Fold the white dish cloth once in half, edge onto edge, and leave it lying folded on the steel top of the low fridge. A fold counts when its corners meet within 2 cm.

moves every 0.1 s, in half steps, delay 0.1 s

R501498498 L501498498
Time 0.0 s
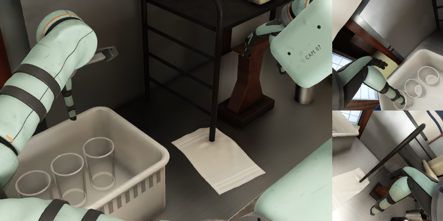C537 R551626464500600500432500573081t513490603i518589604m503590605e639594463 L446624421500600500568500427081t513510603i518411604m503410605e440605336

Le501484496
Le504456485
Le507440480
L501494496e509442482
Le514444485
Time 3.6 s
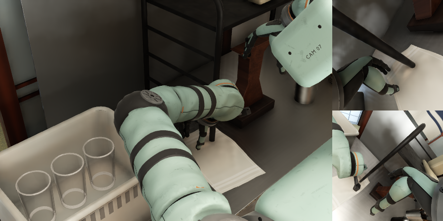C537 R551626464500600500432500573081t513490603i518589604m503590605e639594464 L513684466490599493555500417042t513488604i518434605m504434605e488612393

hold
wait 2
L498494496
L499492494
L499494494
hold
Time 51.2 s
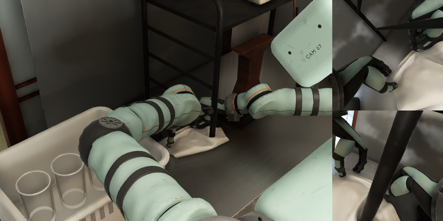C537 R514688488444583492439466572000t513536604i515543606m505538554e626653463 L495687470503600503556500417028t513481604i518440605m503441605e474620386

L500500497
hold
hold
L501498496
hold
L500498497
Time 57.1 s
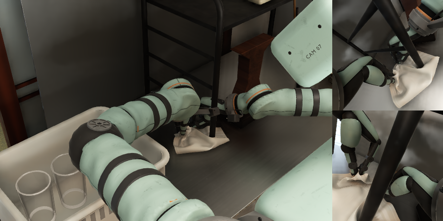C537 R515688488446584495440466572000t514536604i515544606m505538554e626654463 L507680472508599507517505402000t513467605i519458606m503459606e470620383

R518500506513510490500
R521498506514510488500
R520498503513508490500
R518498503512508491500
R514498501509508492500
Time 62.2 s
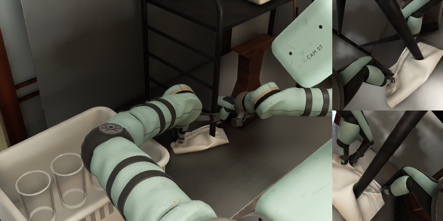C537 R528688489469594513445472579000t514536604i515544606m505538554e629653462 L506687472505600501521500402000t513467605i519457606m503459606e474623386

hold
hold
L500494497500500497500
L498490496499502494500
L500486500500504490500
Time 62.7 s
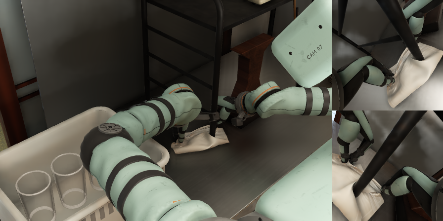C537 R528688489470595512445472579000t514536604i515544606m505538554e629653462 L505687472507600500520499402000t513467605i519458606m503459606e473623385

L505484504498504489500
L507488508498502489500
L510496510500502490500
L510502510499502492500
L507506508
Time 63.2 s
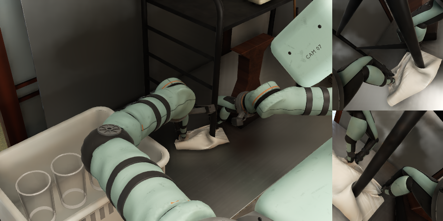C537 R529688489470595512445472579000t513536604i515544606m505538554e630653462 L508685475517599498517495402000t513467605i519458606m503459606e475625386

L503508502500500497500
L503508500
L501504498
hold
hold
L500500497
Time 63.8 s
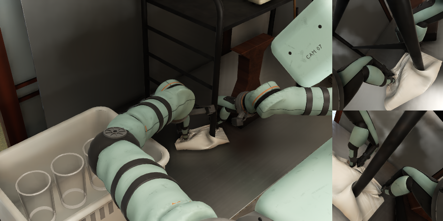C537 R529688489470595512445472579000t513536604i515544606m505538554e629653462 L508687476518598498517495402000t513467605i519458606m503459606e477626387

L500502497
L500504497
hold
L500504497
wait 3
L499506494502500501500
L499504492502498504500
L496504489501496506500
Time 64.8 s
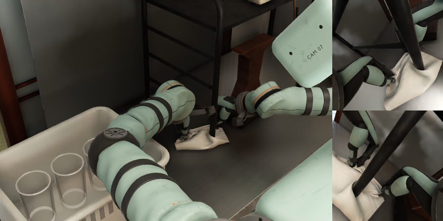C537 R529688489470595512445472579000t513536604i515544606m505538554e629653462 L508687476517598499517496402000t513467605i519458606m503459606e476626386

L494504488500496507500
L494504485500496510500
L495504484501496508500
L494504485501496508500
L495506486500498507500
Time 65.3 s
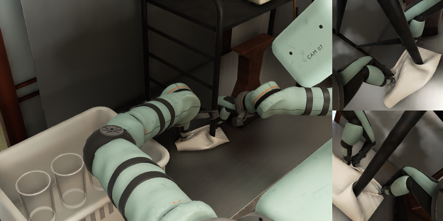C537 R529688489470595512445472579000t513536604i515544606m505538554e629653462 L507687473510599500521498402000t513467605i519458606m503459606e475625386

L496506489499498504500
hold
hold
hold
L498504499t501490497i498507498m500503498
L497504500t500497498i499500499m500496499
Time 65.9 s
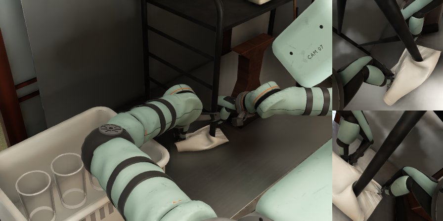C537 R529688489470595512445472579000t513536604i515544606m505538554e629653462 L506687472507600500523499403000t513467605i519458606m503459606e474624385

L496504502t500505499i499490501m500489500
L498504503t500508499i500488501m500489500
L498504503t500508500i500488500m500489500
L499502502499500502500t500508500i500487499
L499500502487502500500t500507501i500489498m500494500
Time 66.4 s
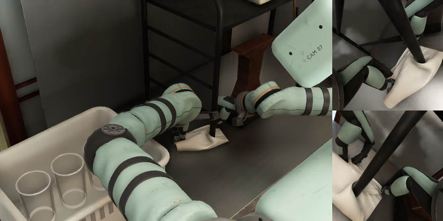C537 R529688489470595512445472579000t513536604i515544606m505538554e629653462 L506688474507600500523498403012t513472604i518447606m503448605e476624386

L499500502476504499500i500497499m500495500
L500498503471506498500t500505500
L502498501471506498500t500497499m500499500
L501500498483504499500t501490498i500503500m500502500
L501500496t501489498i500503500m500503500
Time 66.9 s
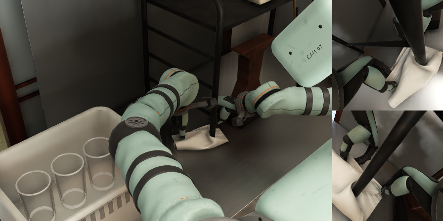C537 R529688489470595512445472579000t513536604i515544606m505538554e629653462 L506687474508597478518477404019t513477604i518445604m503445604e485624391

Lt500500501i500500501m500501501
Lt500501501m500499501
Lt499505501m500499501
Lm500499501
Li500498501
L498502496m500498501
L496502495499498502500
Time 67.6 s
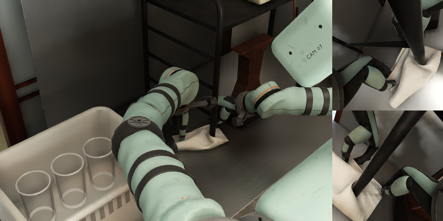C537 R529688489470595512445472579000t513536604i515544606m505538554e629653462 L506687474507597477518476405014t513474604i518448605m503448605e486624391

L494502491499496502500i500497501
L493502490499496502500
L491502488500496503500i500496501m500497501
L491502486500494503500
L492502487500494503500
